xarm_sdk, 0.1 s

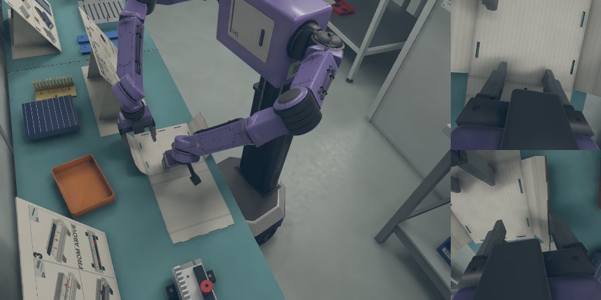R 536 -9 927, -6 2 -100, 97 -25 -7, 79. L 464 91 870, -12 -49 -86, -97 25 0, 66. Base. Camera 877 742 1820, -46 -47 -75, -78 61 10
right.set_servo_cartesian([536.3, -9.3, 927.4, -176.2, -0.2, 75.3])
right.set_gripper_position(716)
left.set_servo_cartesian([464.0, 91.2, 869.9, -179.9, -30.2, -104.5])
left.set_gripper_position(599)
base.move(0.0, 0.0, 0.0)

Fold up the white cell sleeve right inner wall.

right.set_servo_cartesian([521.2, -4.7, 929.0, -175.8, -0.2, 75.6])
right.set_gripper_position(713)
left.set_servo_cartesian([464.2, 91.3, 862.8, -179.9, -30.1, -104.3])
left.set_gripper_position(597)
